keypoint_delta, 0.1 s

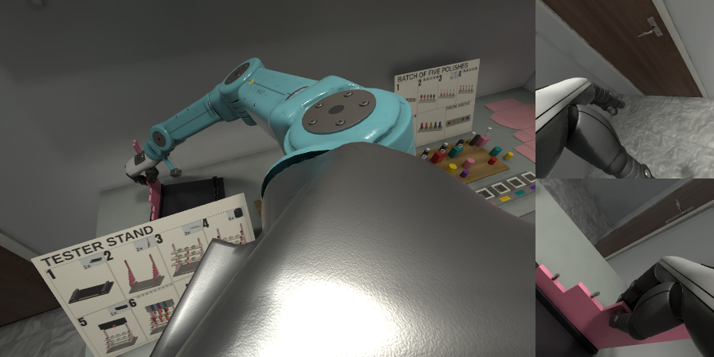R -369 593 496, -11 97 23, -97 -6 -25, 0, tips 16 38 124, 20 53 126, 4 53 125. L -471 198 -165, 0 100 0, 95 0 -32, 96, tips 15 12 123, 21 -106 124, 4 -106 125. Base. Head -71 50. Camera 719, 0 76 65, 100 0 0

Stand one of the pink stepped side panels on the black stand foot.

R498509508503501492503501492t504529486i499479490m501491495 L500500500 B500500500
